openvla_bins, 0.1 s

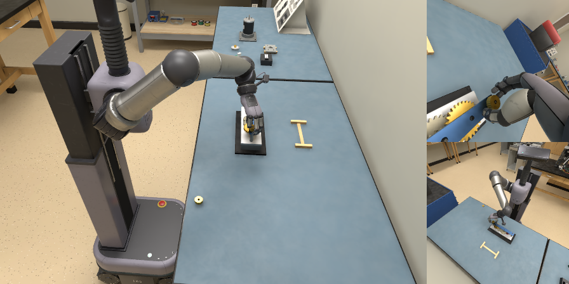R 135 -48 1065, -1 75 66, 28 64 -72, 31, tips 13 18 104, 20 61 105, 5 62 106, -9 34 55. Base. Camera 770, 0 -75 -66

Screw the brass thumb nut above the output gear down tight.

128 128 128 128 96 100 96 128 128 128 128 128 128 128 128 128 128 128 128 128 128 128
